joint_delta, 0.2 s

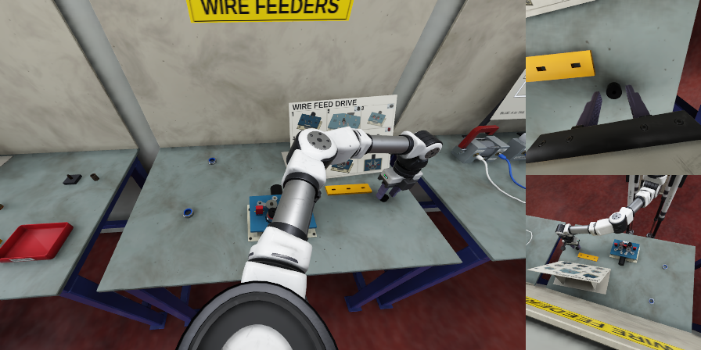R joints 16 95 103 67 80 80 -90, 659 -481 31, 0 0 -100, 14 -99 0, 44. Torso joints 607. Base. Head -4 47. Camera 250 -5 599, 68 -5 -73, -7 -100 0

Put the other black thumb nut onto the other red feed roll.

R500496503500502496500500 B500500500
